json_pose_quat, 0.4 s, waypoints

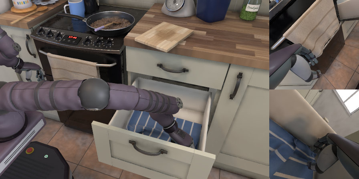R 314 -820 532, -14 -6 -99, -9 -99 8, 36, tips 15 17 139, 21 67 141, 4 68 141, -12 66 136, -27 68 121. L 416 24 645, 0 0 -100, -93 37 0, 25, tips 15 -22 140, 21 -61 141, 4 -62 141, -13 -62 136, -27 -65 120. Camera -300 -817 1391, 72 26 -64, 34 -94 0
{"right": {"position": [0.314, -0.820, 0.532], "rotation": [0.035, 0.996, -0.048, -0.068], "gripper": 0.036, "thumb": [0.015, 0.017, 0.139], "index": [0.021, 0.067, 0.141], "middle": [0.004, 0.068, 0.141], "ring": [-0.012, 0.066, 0.136], "little": [-0.027, 0.068, 0.121]}, "left": {"position": [0.416, 0.024, 0.645], "rotation": [0.000, -0.560, 0.828, 0.000], "gripper": 0.025, "thumb": [0.015, -0.022, 0.140], "index": [0.021, -0.061, 0.141], "middle": [0.004, -0.062, 0.141], "ring": [-0.013, -0.062, 0.136], "little": [-0.027, -0.065, 0.120]}}

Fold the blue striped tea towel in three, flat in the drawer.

{"right": {"position": [0.312, -0.819, 0.484], "rotation": [0.006, 0.988, -0.155, -0.013], "gripper": 0.039, "thumb": [0.015, 0.015, 0.139], "index": [0.021, 0.069, 0.140], "middle": [0.004, 0.069, 0.140], "ring": [-0.012, 0.071, 0.136], "little": [-0.027, 0.073, 0.120]}, "left": {"index": [0.021, -0.062, 0.141], "little": [-0.027, -0.065, 0.121]}}
